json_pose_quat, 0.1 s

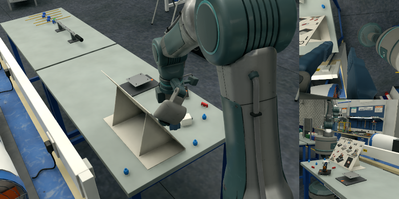R 379 -272 327, -1 0 -100, -75 67 0, 45. Base. Camera -25 315 915, 53 -63 -56, -80 -59 -9
{"arm": {"position": [0.379, -0.272, 0.327], "rotation": [0.003, 0.409, -0.912, 0.000], "gripper": 0.045}, "base": [0.000, 0.000, 0.000]}

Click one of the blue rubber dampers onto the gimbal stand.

{"arm": {"position": [0.413, -0.246, 0.318], "rotation": [-0.001, 0.464, -0.886, -0.002]}}
